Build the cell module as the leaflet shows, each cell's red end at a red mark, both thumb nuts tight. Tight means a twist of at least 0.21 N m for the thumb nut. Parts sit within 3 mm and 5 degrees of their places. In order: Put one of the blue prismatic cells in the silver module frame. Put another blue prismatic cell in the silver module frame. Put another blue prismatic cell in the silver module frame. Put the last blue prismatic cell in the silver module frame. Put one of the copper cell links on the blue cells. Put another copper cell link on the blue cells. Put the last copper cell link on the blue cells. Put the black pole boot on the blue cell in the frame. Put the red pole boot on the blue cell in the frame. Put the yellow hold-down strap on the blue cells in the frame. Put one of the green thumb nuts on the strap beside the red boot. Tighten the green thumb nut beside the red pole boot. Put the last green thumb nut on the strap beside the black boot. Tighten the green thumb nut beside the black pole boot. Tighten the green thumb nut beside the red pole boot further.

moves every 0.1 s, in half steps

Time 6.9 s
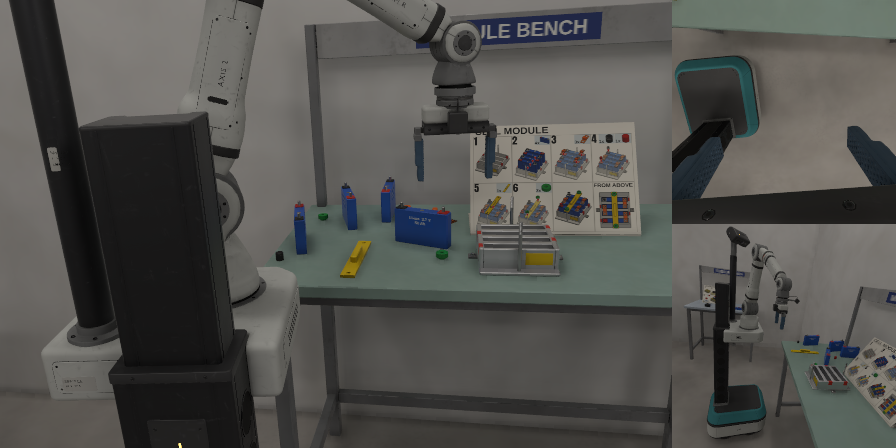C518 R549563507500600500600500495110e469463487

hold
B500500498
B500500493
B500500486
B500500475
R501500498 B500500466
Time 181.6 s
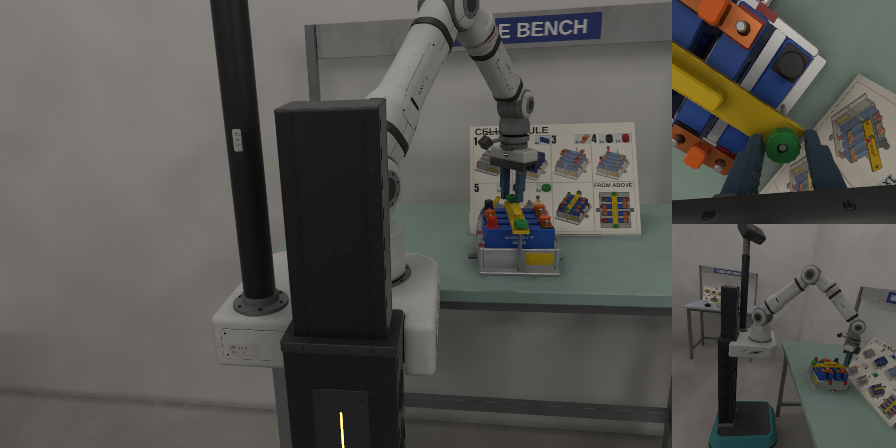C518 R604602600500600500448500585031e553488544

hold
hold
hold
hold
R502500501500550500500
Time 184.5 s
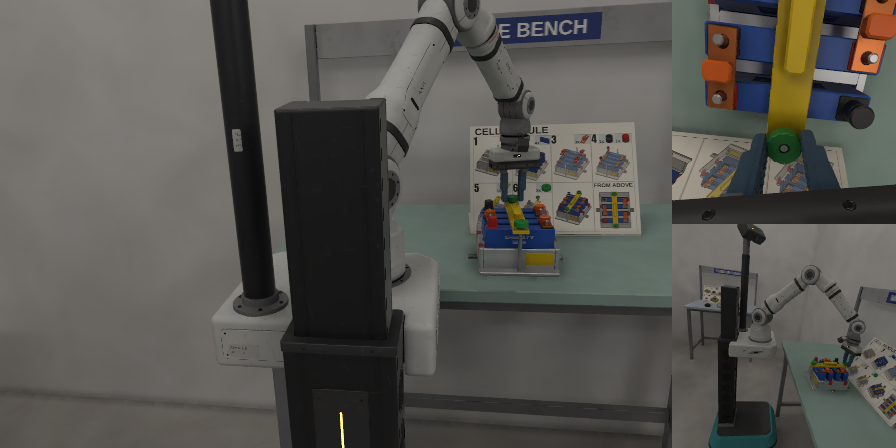C518 R603603600500600500401500510028e554488544

R502500501500610500514
R502500501500570500509
R500500500500520500500
R498500499500460500500
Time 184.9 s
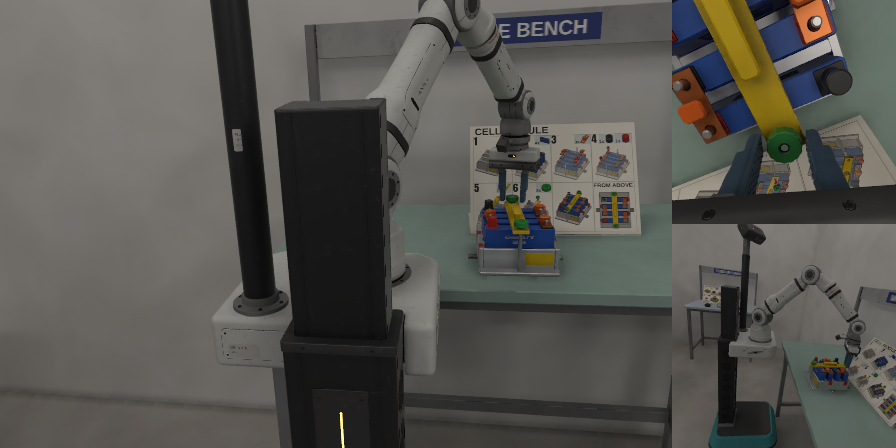C518 R604603600500600500411500545037e554488544

R500500500500412500500
R500500500500392500500
R500498500500390500500
R500498500501390498500
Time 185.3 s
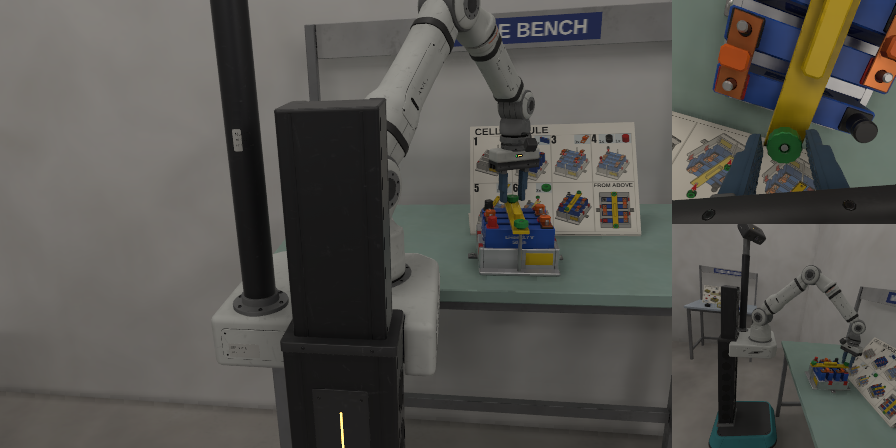C518 R603603600500600500405500469037e554488544

R500500500500390500500
R500500500500388500500
R500500500500388500500
R500500500500390500500
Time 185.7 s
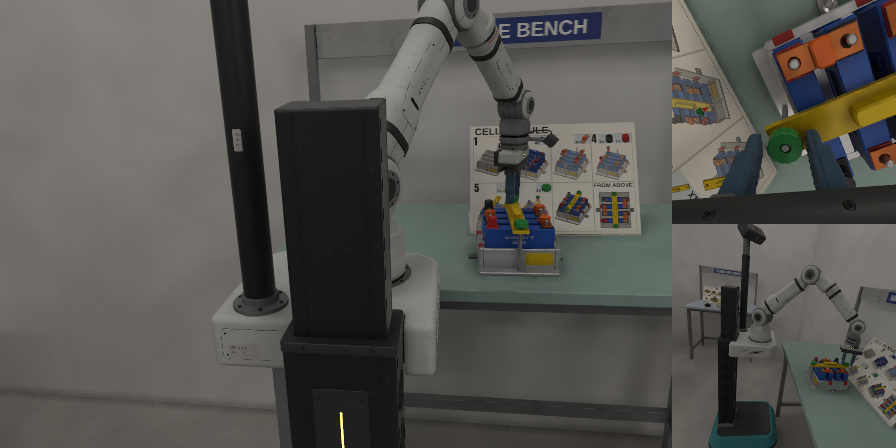C518 R603603600501600500459501409037e553488544

R498500499500390500500
R500500500500390500500
R500498500500390500500
R500500500500388500500
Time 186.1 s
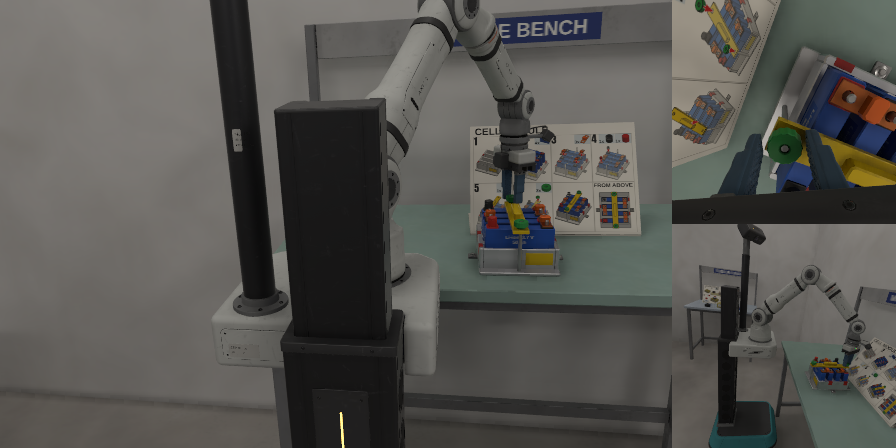C518 R602603600500600501540501408037e553488544

R500500500500388500500
R498500499500390500500
R500500500500390500500
R501500498498390499500
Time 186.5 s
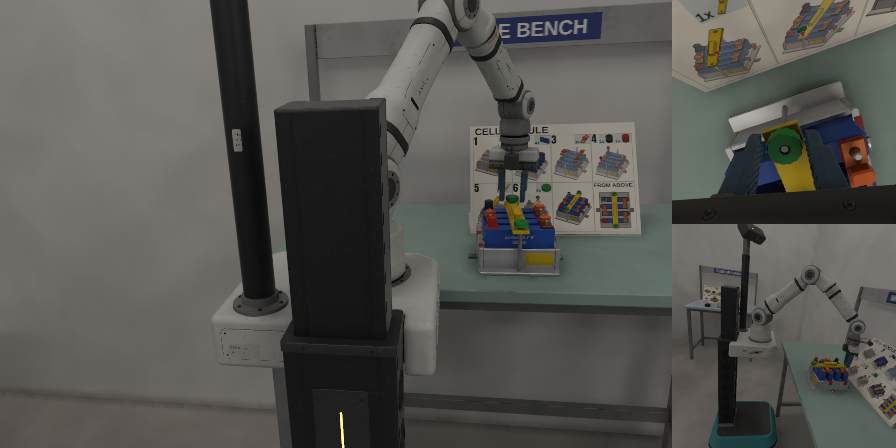C518 R602603599499600501595501468037e554488544

R501500498498390499500
R500500500500388500500
R500498500500388500500
R500498500500390500500
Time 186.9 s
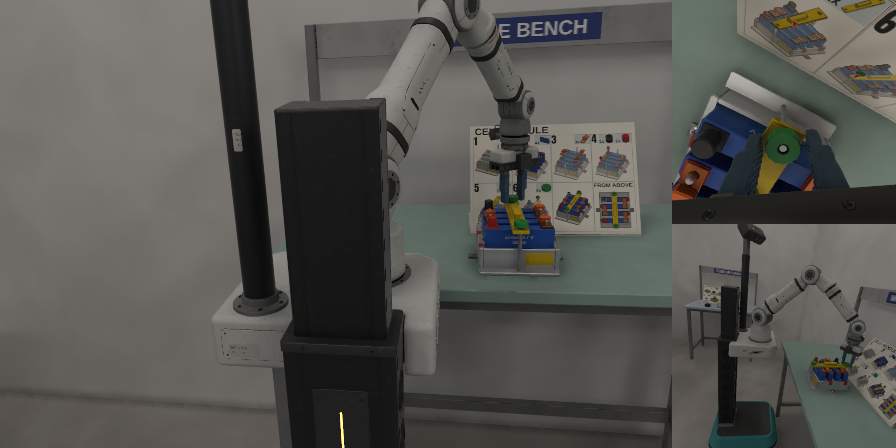C518 R603603599500600500588500548037e554488544

R499500502500390500500
R500500500500390500500
R500500500500396500462
R500498500500434500500
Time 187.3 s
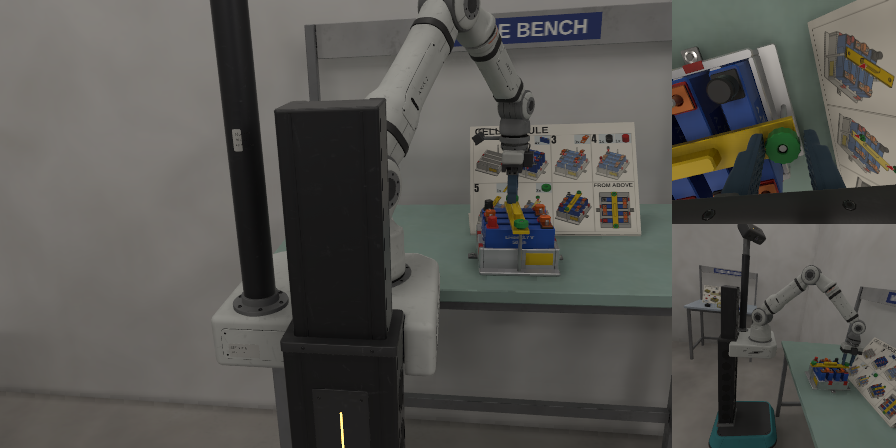C518 R603603599500600499529501596030e554488544

R500500500500474500500
hold
hold
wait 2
R502500501501548498500
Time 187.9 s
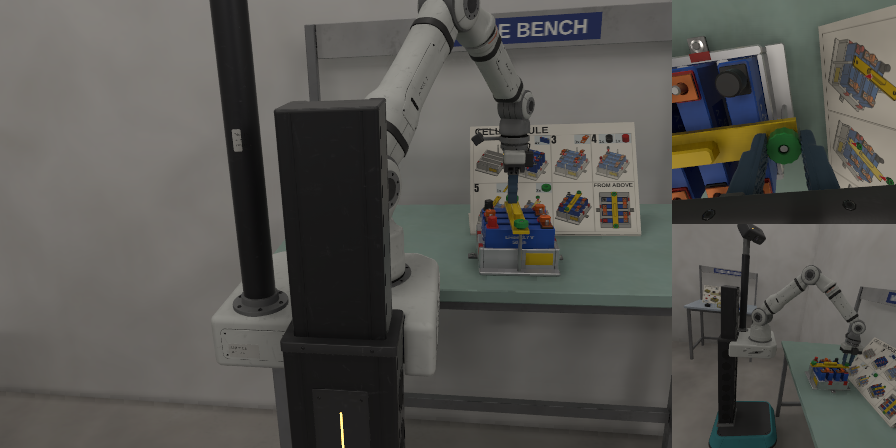C518 R603603599500600499524501597028e554488544

R502500501501596498500
R502500501501614498500
R502500501501614498500
R502498501501614498500
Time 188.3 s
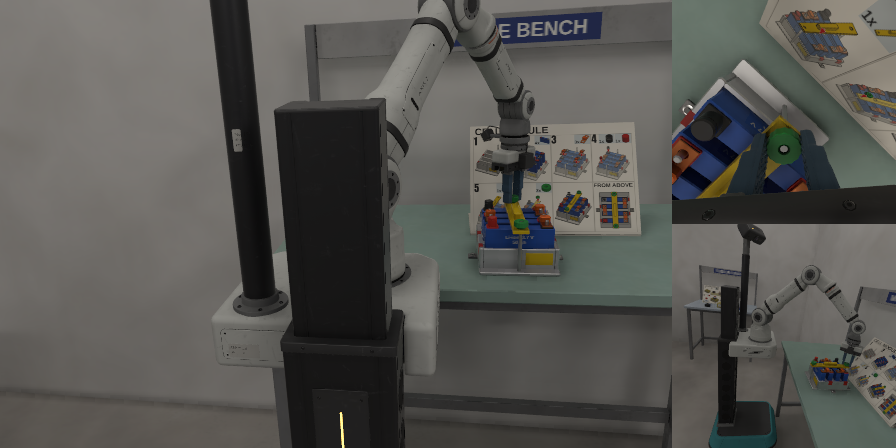C518 R603603599499600500585501553028e554488544

R500498500501614498500
R500498500501614498500
R500500500500614500500
R500500500500606500500
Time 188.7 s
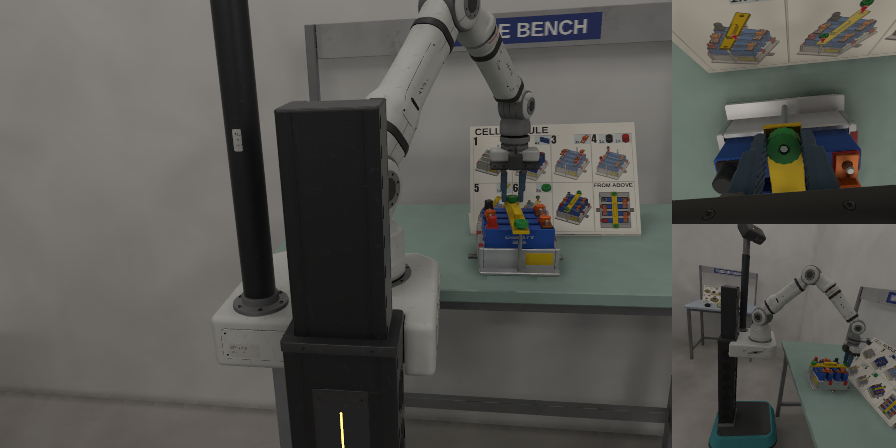C518 R602603599499600500596501470028e554488544

R500500500500596500500
R500500500500584500500
R500500500500572500500
R500500500500564500500
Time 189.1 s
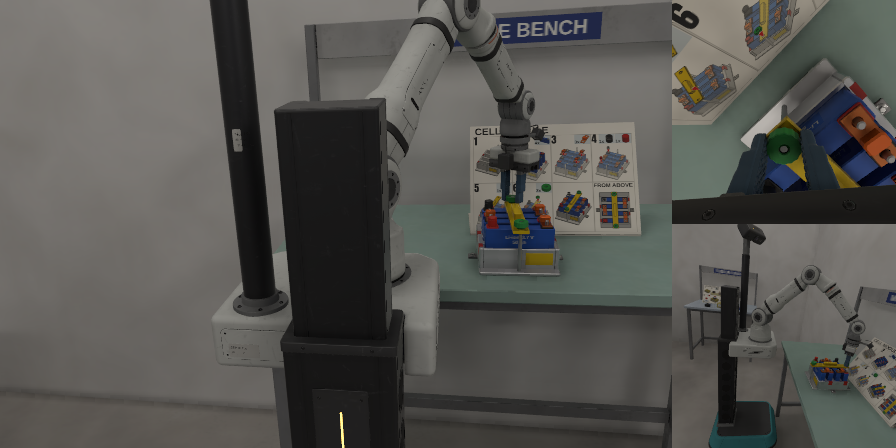C518 R602603600500600501559501419028e554488544

R500498500500562500500
R500498500500564500500
R500500500500564500500
R500498500500564500500
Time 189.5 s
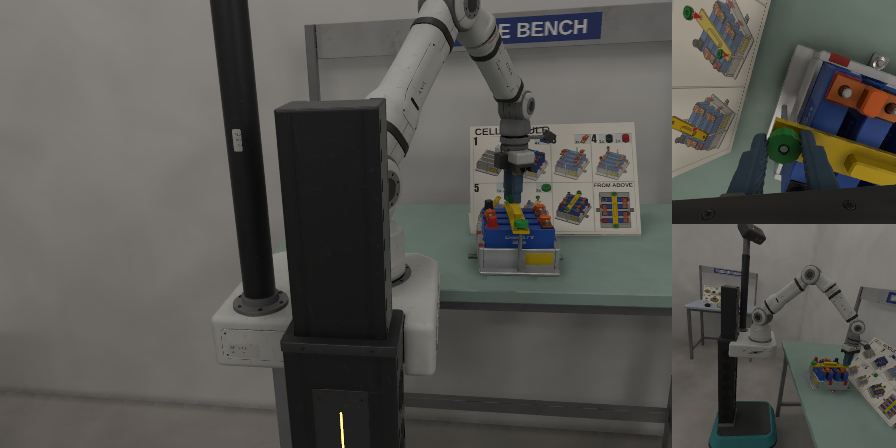C518 R602603600500600501516501401028e554488544

R500498500500562500500
R500498500500548500500
R500500500500478500500
hold
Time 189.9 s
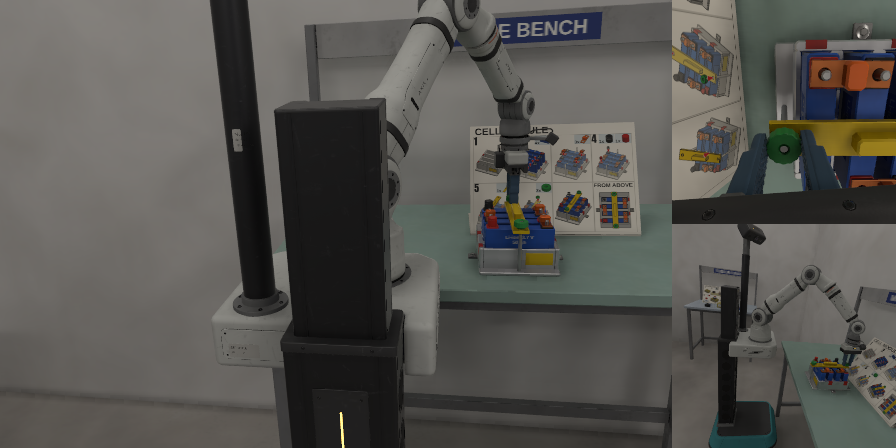C518 R602603600500600501496501400028e554488544

hold
hold
hold
R500500500500514500500
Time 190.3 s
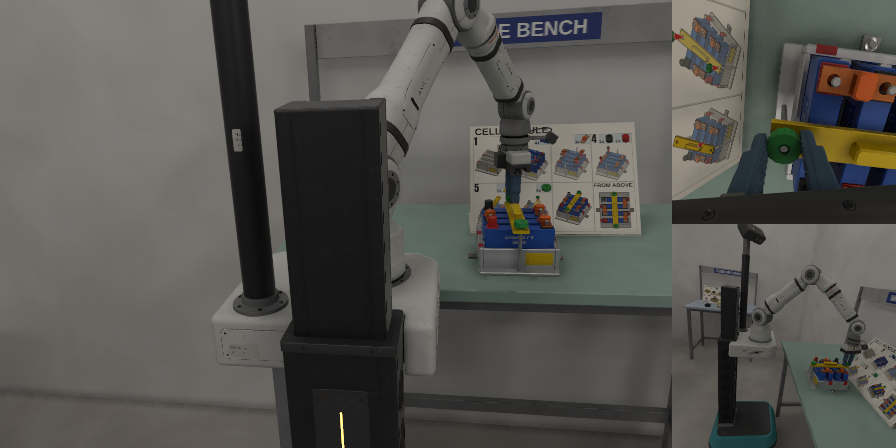C518 R602603600500600501502501400028e554488544

R500500500500532500500
R500500500500538500500
R500500500500532500500
R500500500500524500500
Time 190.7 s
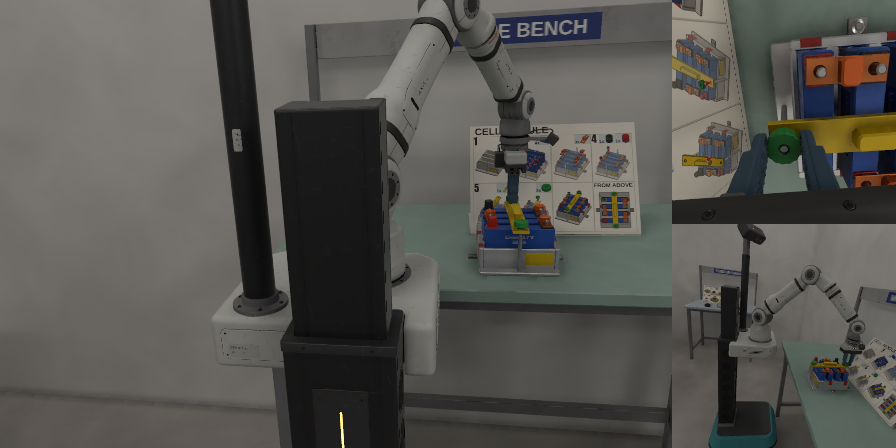C518 R602603600500600500480500402028e554488544

R500500500500518500500
R500500500500512500500
hold
hold
R500500500500504500515
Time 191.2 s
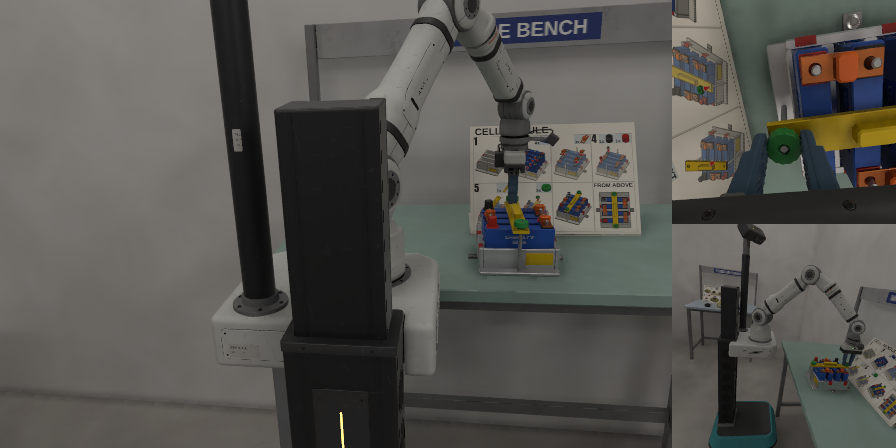C518 R603603600500600500476500403028e554488544

R500500500500504500510
hold
hold
R500486500
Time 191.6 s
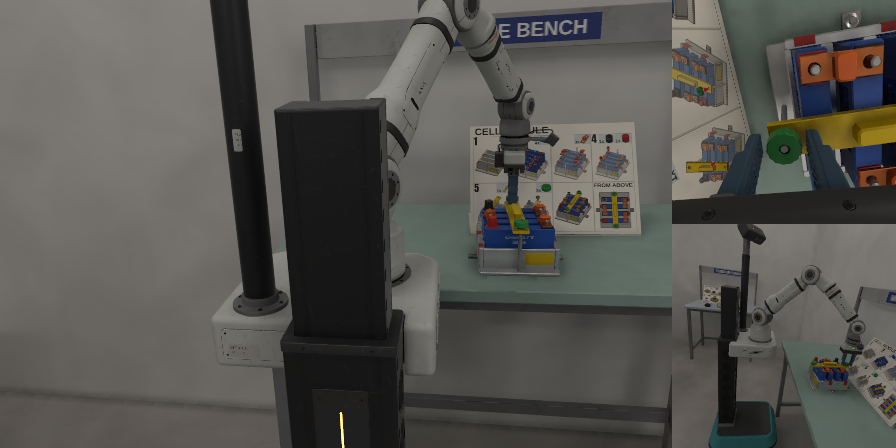C518 R603603600500600500474500403038e554488544

R500462500
R499448497502496501500
R497452493500490500500
R496468485500472500500
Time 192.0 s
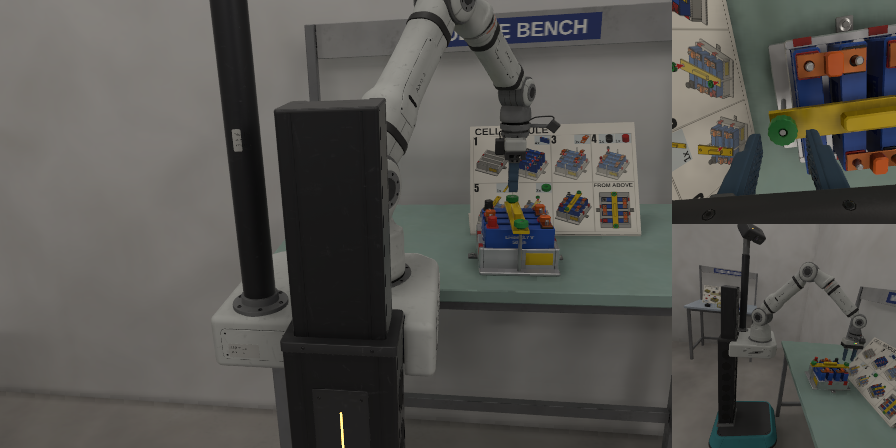C518 R602594600500600501477501403038e551484541

R495484472500444500500
R494494459500420500506
R492498451500406500500
R490500447500398500500
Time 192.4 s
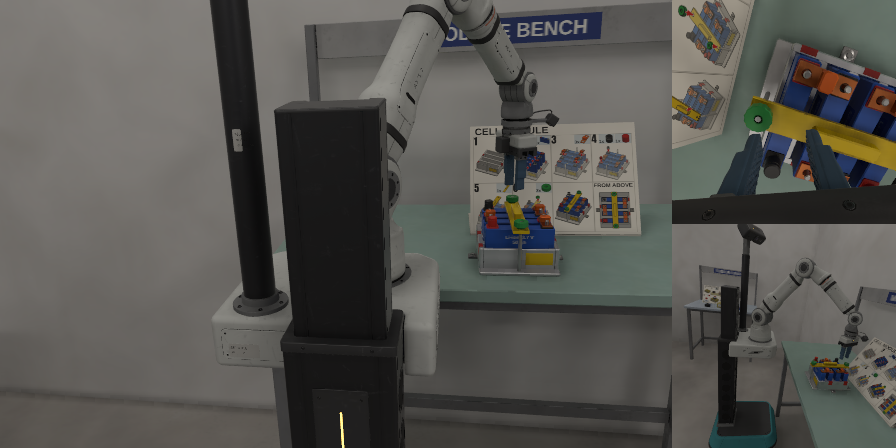C518 R601592591500600501531501405039e549480536

R490498447500396500500
R491498446498394499500
R492498448498394499500
R492498448500396500500
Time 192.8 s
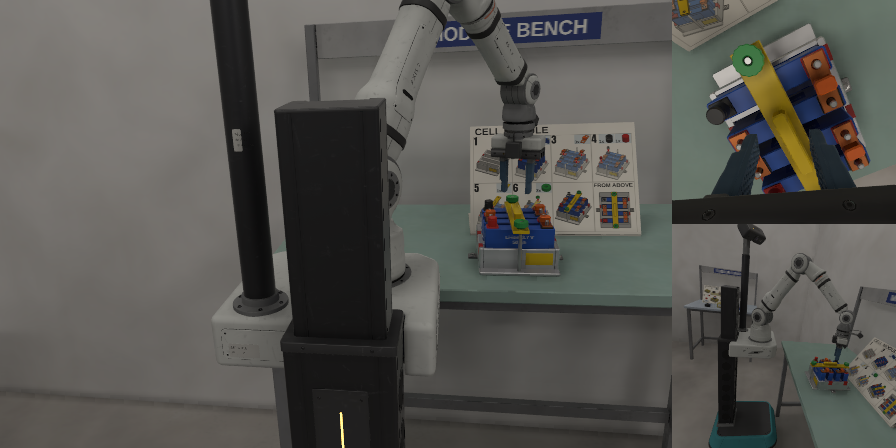C518 R599592579500600500589500455044e546476529

R490500447500396500500
R490498447500394500500
R490498447498394499500
R490498447498396499500
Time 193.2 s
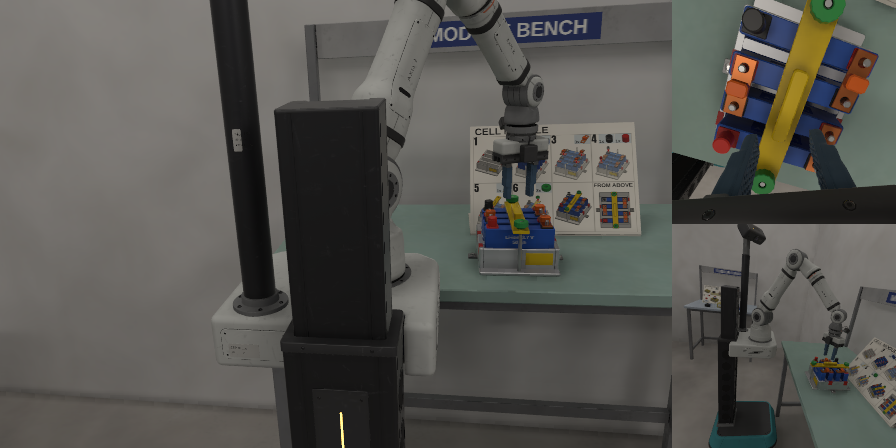C518 R597592568500600500595500532044e544472523

R489498446500396500500
R490500447500394500500
R492500448500394500500
R491502453500404500500
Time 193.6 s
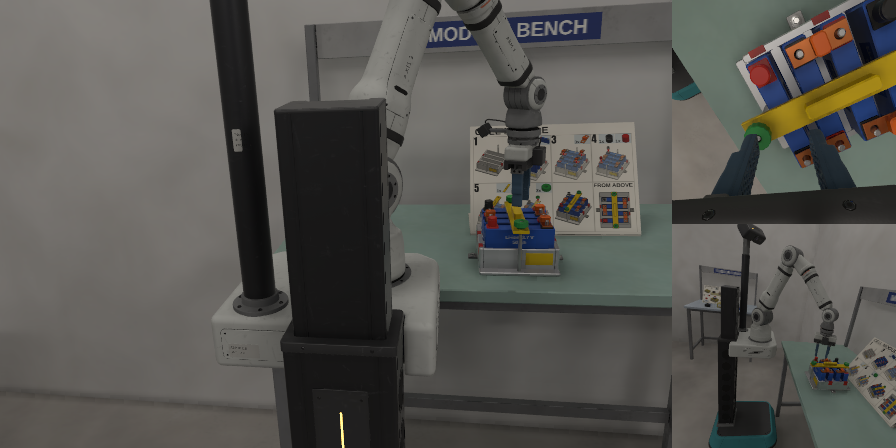C518 R595592556499600500544500590044e541469517

R494504459500420500500
R495514472498444499500
R497530486498472499500
R498544496500490500500
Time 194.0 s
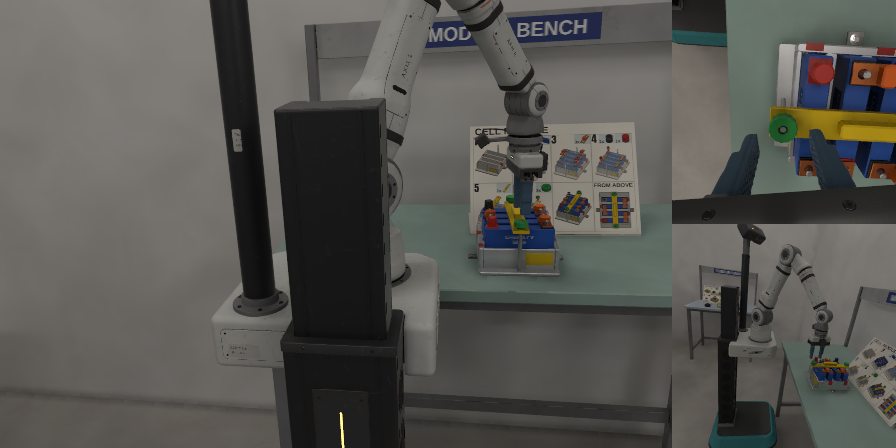C518 R594595550500600500503500600044e541468515

R500548500
R500536500500500500460
R500518500500500500460
R500504500500500500460
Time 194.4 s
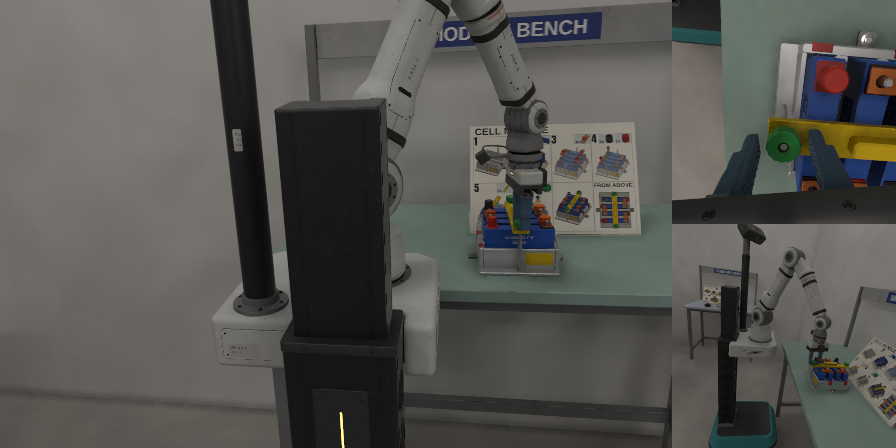C518 R594603550500600500502500600038e546471518

R500498500500500500462
hold
hold
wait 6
R500496500500548500500
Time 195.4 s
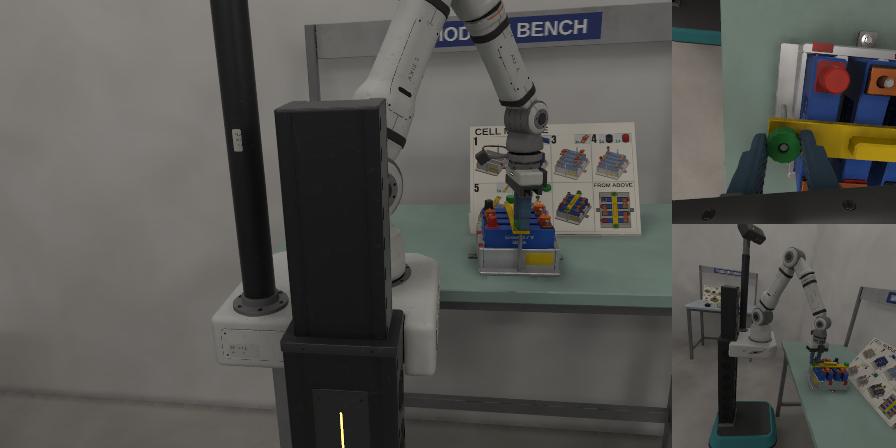C518 R594603550500600500502500600028e546471518

R500496500500598500500
R500496500500616500500
R500496500500618500500
R500496500500618500500
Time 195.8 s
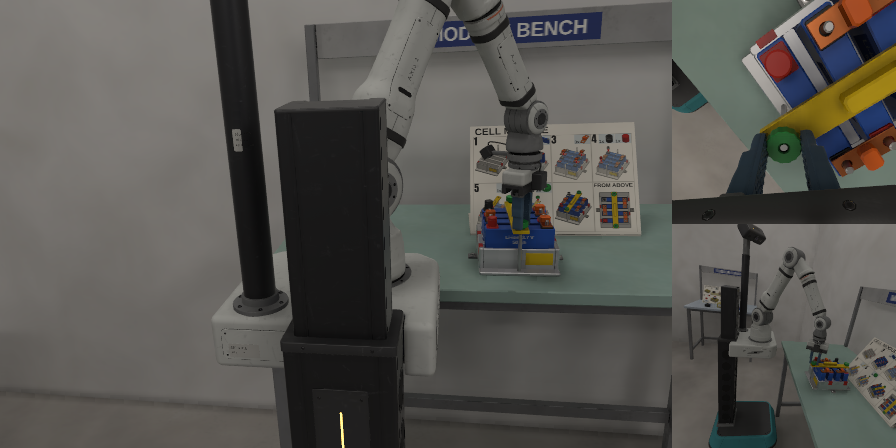C518 R594603550500600500572500569028e546471518

R500496500500618500500
R500496500500618500500
R502496501500614500500
R502496501500586500500
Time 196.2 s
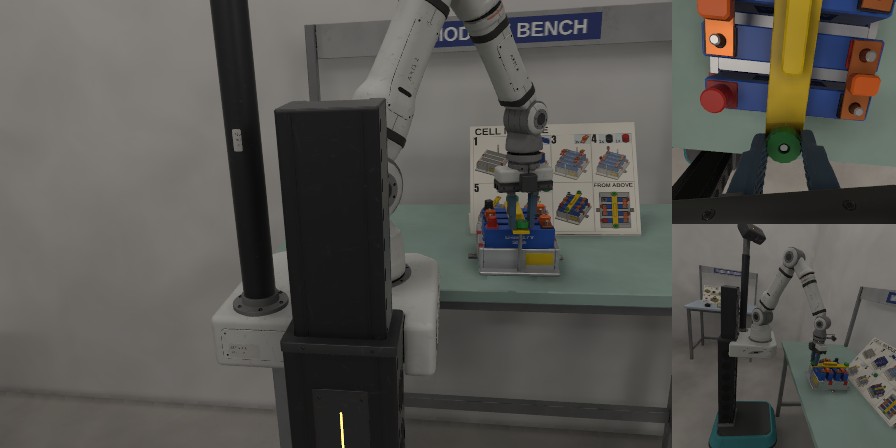C518 R593603550500600500600500500028e546471518

R502496501500554500500
R502496501500540500500
R502496501500536500500
R502496501500536500500
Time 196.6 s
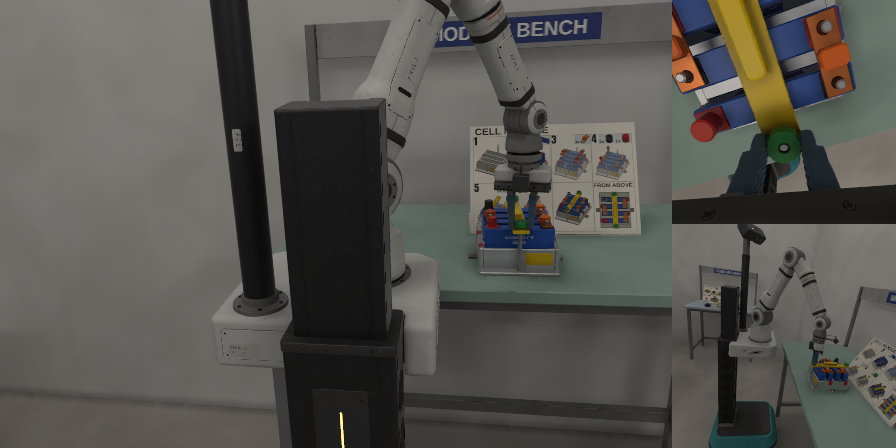C518 R593603550500600500590500457028e546471518

R502496501500536500500
R502496501500532500500
R502496501500526500500
R502496501500522500500
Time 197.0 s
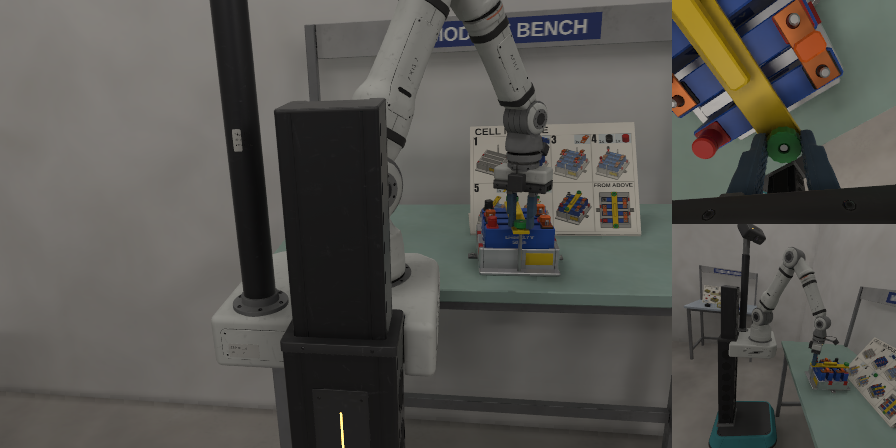C518 R593603550500600500578500437028e546471518

R502496501500522500500
R502496501500522500500
R502496501500522500500
R502496501500522500500
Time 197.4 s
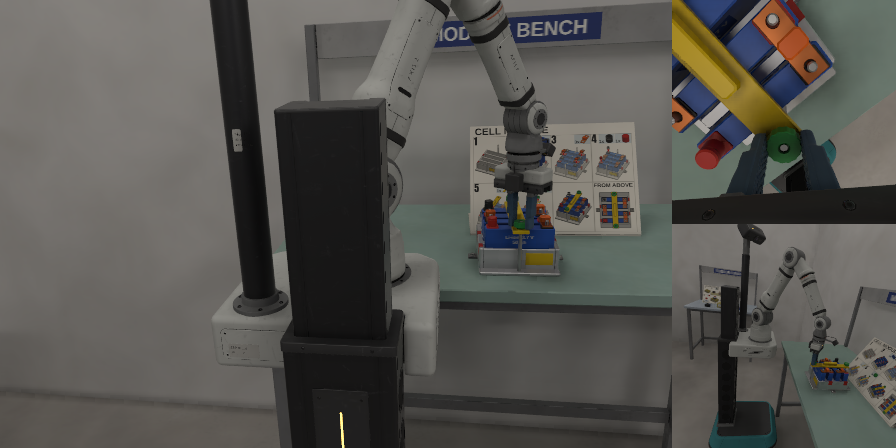C518 R593603550500600500567500426028e546471518

R502496501500524500500
R502496501500524500500
R502496501500522500500
R500500500500492500500
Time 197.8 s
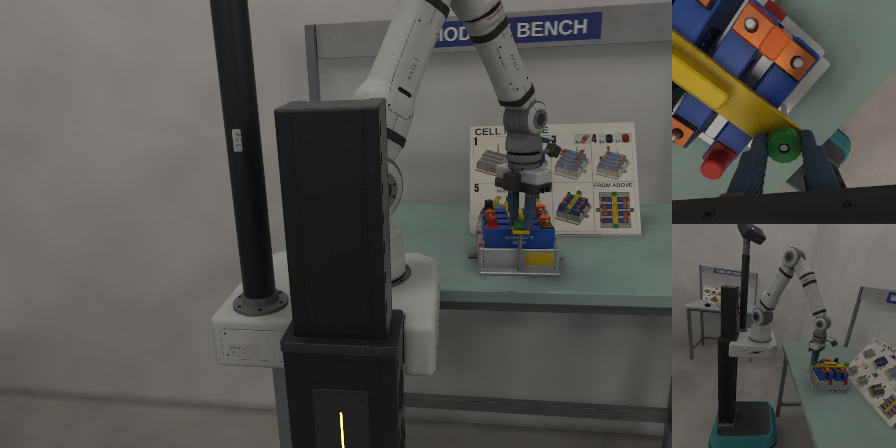C518 R593603551500600500554500416028e546471518

hold
hold
hold
hold
R500500500500514500500
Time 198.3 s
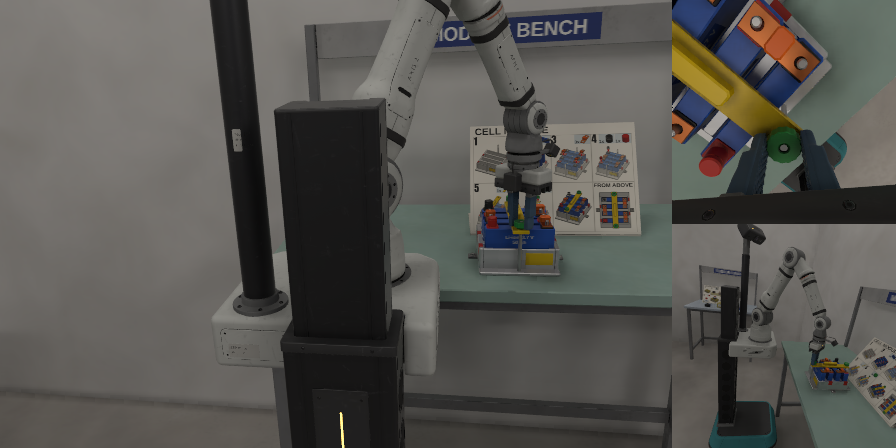C518 R593603550500600500559500419028e546471518

R500500500500532500500
R500500500500536500500
R500500500500532500500
R500500500500524500500
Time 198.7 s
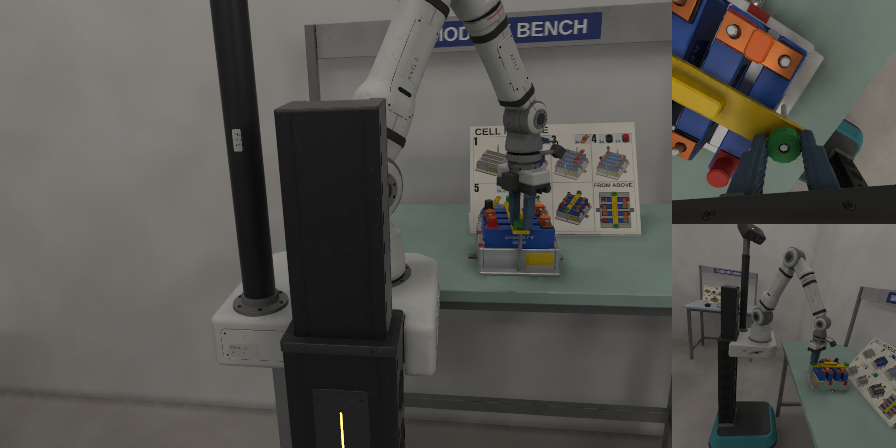C518 R593603551500600500540500408028e546471518

R500500500500516500500
hold
hold
R500500500500502500515
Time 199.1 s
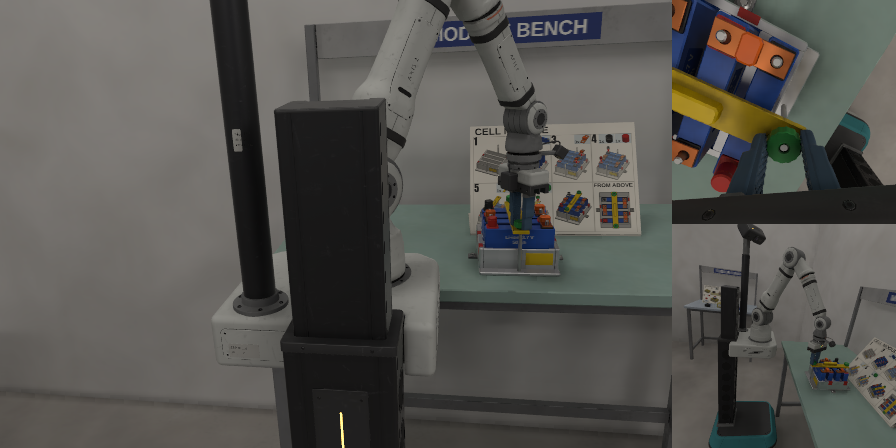C518 R593603551500600500534500406028e546471518

R500500500500502500513
hold
hold
R500496500
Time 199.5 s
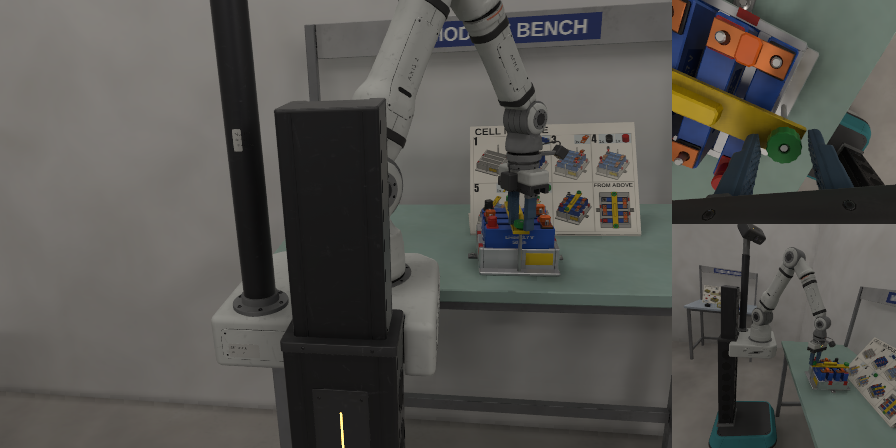C518 R593603551500600500533500406041e546471518

R500476500
R500450500
R498420499
R497400498500500500528
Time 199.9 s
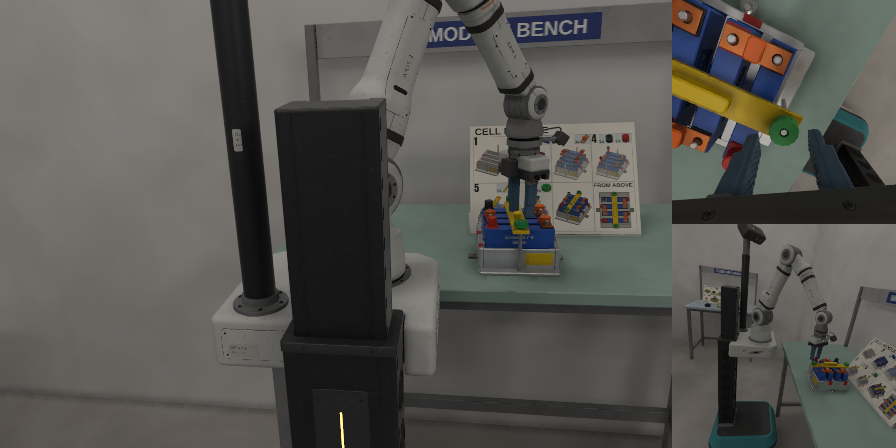C518 R593593551500600500533500406041e540468514

R492394494
R485400490
R482424488
R482450488
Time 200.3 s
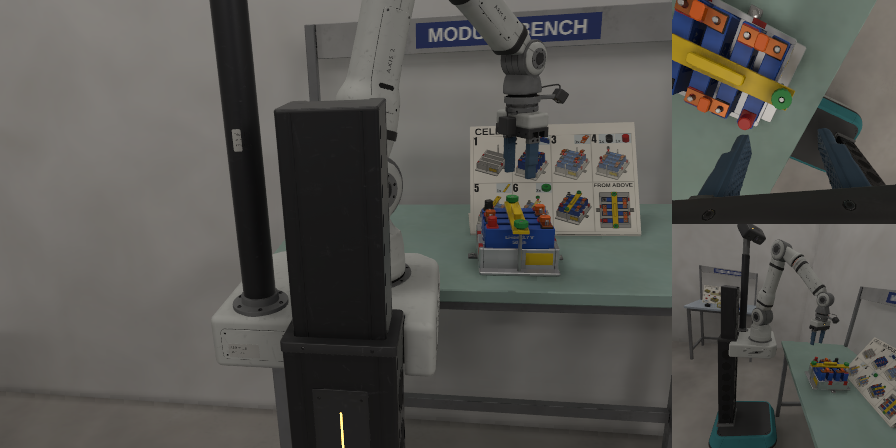C518 R590572549501600501533500406063e526462505

R488478492
R495494497
hold
hold
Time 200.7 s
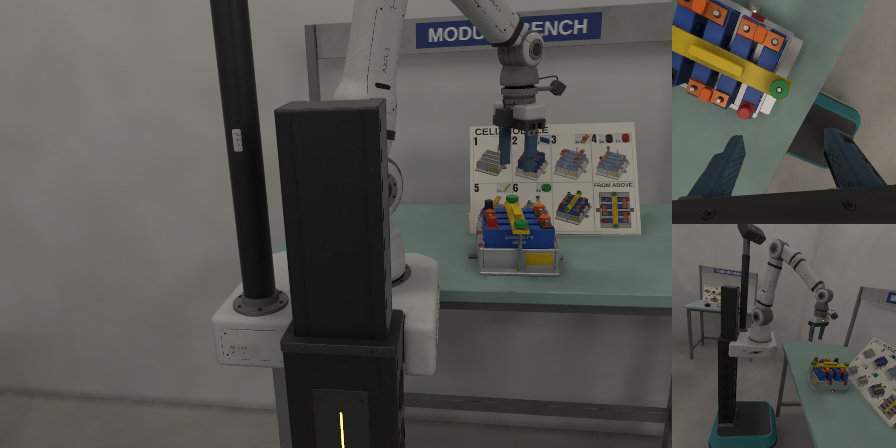C518 R588569548500600500533500406069e524462503

hold
hold
hold
hold
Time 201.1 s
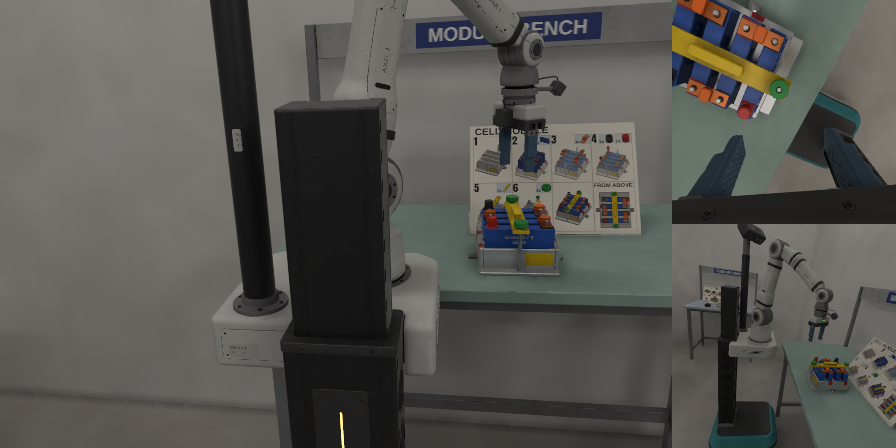C518 R588569548500600500533500406069e524462503

hold
hold
hold
hold
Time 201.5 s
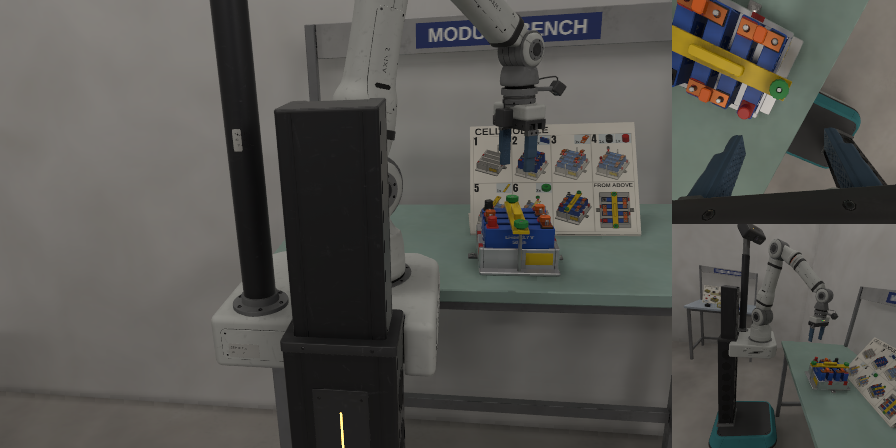C518 R588569548500600500533500406069e524462503

done
